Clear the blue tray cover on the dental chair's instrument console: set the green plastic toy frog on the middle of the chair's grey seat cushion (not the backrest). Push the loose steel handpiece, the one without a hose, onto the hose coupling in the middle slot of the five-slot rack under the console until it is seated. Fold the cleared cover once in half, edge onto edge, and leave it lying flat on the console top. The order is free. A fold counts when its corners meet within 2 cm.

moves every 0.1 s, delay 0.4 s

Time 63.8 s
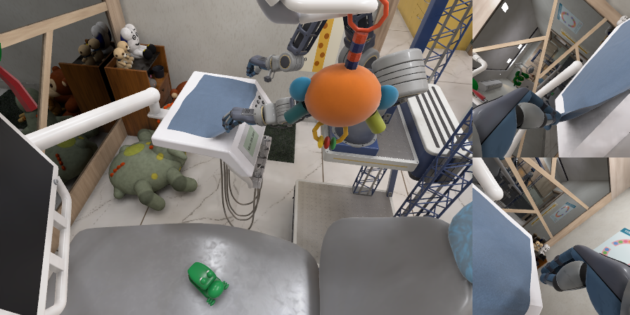C547 R514668533466589530434455560000t512536604i518544605m503541605r489542602e587566509 L495667448452587512585549479000t508459604i515459605m502448605r490459602e589587398

hold
R490500503498500498500t501502500i499498500m500501500r500501500
R470502509495500494500t500497500i500503500m500505500r500505500
R455504513492500491500t500491500i500507500m500510500r500510500
R451504513491500490500t500490500i500509500m500511500r500510500
R451504512491500490500
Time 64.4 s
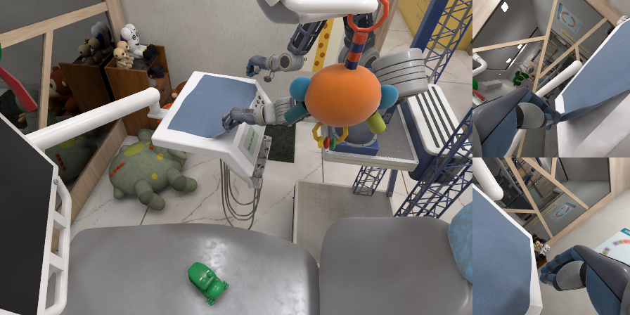C547 R514668533466589530434455560000t513536604i518544605m503541605r489542602e587566509 L495667448453587512585549479000t508459604i515459605m502448605r490459602e589587398

R451504512491500491500
R451504513491499491500
R451504513491499491500
R463507510493500493500
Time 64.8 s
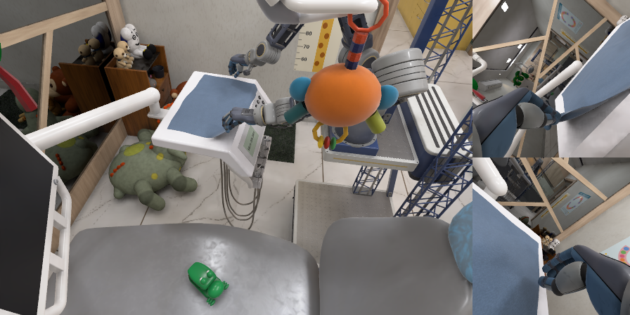C547 R495670537479596519429472564010t513528604i518551605m503551605r489552602e579570511 L495667448453587512585549479000t508459604i515459605m502448605r490459602e589587398

R484514505496500496500
R497515500
R501512499
R499507501
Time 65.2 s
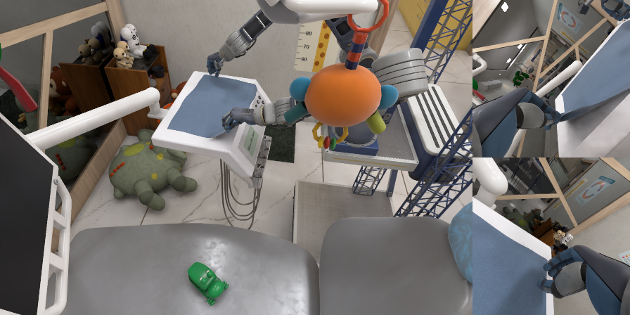C547 R473673542493600506426491567015t513526604i518553606m503553605r489553602e564578520 L495667448453587512585549479000t508459604i515459605m502448605r490459602e589587398

R495504502
R491504503
R490504504
R493498503
